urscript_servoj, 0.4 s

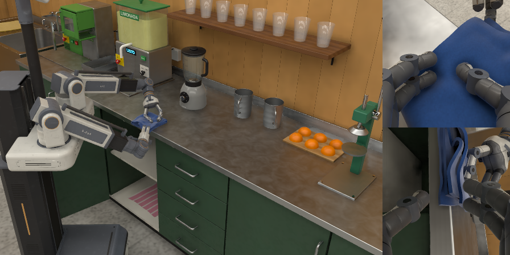R joints -21 55 66 95 -66 -114, 428 214 906, 3 99 -16, 19 16 97, 36, tips 0 -27 145, 12 26 147, -12 26 147. L joints 44 73 112 48 -101 -46, 474 329 928, 23 -79 -57, -97 -12 -22, 20, tips 0 19 145, 12 -18 146, -12 -18 146. Torso joints 715. Camera 628 -1809 2073, 2 87 -49, 100 -2 1
servoj([-0.3670, 0.9596, 0.066, 1.6621, -1.1554, -1.9869]) # right
rq_move(183) # right
set_thumb([0.000, -0.027, 0.145]) # right
set_index([0.012, 0.026, 0.147]) # right
set_middle([-0.012, 0.026, 0.147]) # right
servoj([0.7630, 1.2714, 0.112, 0.8383, -1.7696, -0.7990]) # left
rq_move(215) # left
set_thumb([0.000, 0.019, 0.145]) # left
set_index([0.012, -0.018, 0.146]) # left
set_middle([-0.012, -0.018, 0.146]) # left
set_torso([0.715])

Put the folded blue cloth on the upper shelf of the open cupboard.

servoj([-0.3917, 0.9666, 0.070, 1.6742, -1.1331, -1.9896]) # right
servoj([0.7620, 1.2698, 0.112, 0.8371, -1.7687, -0.7991]) # left
rq_move(211) # left
set_thumb([0.000, 0.021, 0.145]) # left
set_middle([-0.012, -0.019, 0.147]) # left
